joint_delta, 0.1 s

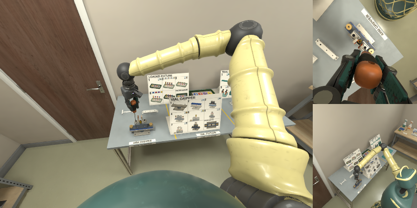R joints 119 28 66 115 -72 -71 -126, 627 8 293, 4 1 -100, -42 91 0, 30. Torso joints 777. Camera 130 -20 750, 71 -18 -68, -24 -97 0

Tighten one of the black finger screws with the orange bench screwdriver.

R500500500500501500501491
